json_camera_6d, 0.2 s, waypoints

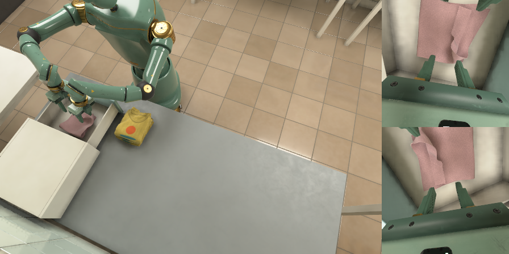R -618 -105 1099, -3 62 79, -47 68 -56, 44. L -523 -51 1075, -22 52 82, 48 -68 56, 44. Base. Camera 1060, -2 -39 -92
{"right": {"position": [-0.618, -0.105, 1.099], "rotation": [0.882, 0.387, -0.269, -0.470, 0.684, -0.558], "gripper": 0.044}, "left": {"position": [-0.523, -0.051, 1.075], "rotation": [-0.850, -0.517, 0.097, 0.477, -0.679, 0.558], "gripper": 0.044}, "base": [0.000, 0.000, 0.000]}

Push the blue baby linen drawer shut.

{"right": {"position": [-0.616, -0.115, 1.089], "rotation": [0.887, 0.381, -0.260, -0.459, 0.673, -0.581], "gripper": 0.044}, "left": {"position": [-0.521, -0.061, 1.066], "rotation": [-0.853, -0.512, 0.100, 0.468, -0.667, 0.580], "gripper": 0.044}, "base": [0.000, 0.000, 0.000]}
